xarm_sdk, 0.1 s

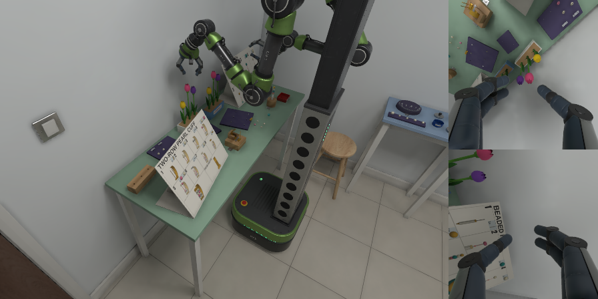R 381 -213 384, 98 2 -18, 18 0 98, 36, tips 0 -27 145, 12 26 147, -12 26 147. L 494 223 392, 15 -19 -97, 78 63 0, 46, tips 0 32 145, 12 -30 146, -12 -31 146. Base. Camera -267 1138 983, 38 -62 -68, -84 -54 3
right.set_servo_cartesian([380.6, -212.6, 384.4, 100.3, 0.0, 91.0])
right.set_gripper_position(242)
right.move_thumb(0.0, -26.8, 145.4)
right.move_index(11.5, 26.2, 146.9)
right.move_middle(-11.5, 26.2, 146.9)
left.set_servo_cartesian([493.6, 223.4, 392.1, -179.9, 13.9, 128.7])
left.set_gripper_position(308)
left.move_thumb(0.0, 32.0, 145.2)
left.move_index(11.5, -30.5, 146.2)
left.move_middle(-11.5, -31.0, 146.5)
base.move(0.0, 0.0, 0.0)

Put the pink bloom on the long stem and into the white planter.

finish()
